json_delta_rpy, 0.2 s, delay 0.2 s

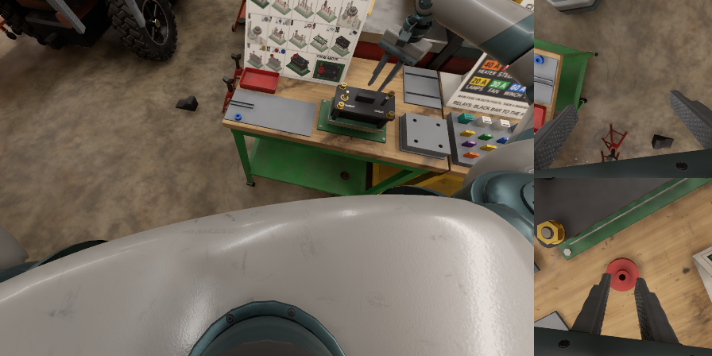R 594 -513 54, -1 0 -100, 87 49 0, 33. L 657 267 294, 0 0 -100, 0 100 0, 128. Head -10 69. Camera 111 -11 552, 35 -6 -93, -17 -98 0

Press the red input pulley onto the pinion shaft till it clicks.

{"right": {"position": {"x": -1.3, "y": -0.4, "z": -8.5}, "rotation": {"roll": 0.0, "pitch": -0.2, "yaw": 0.0}}}
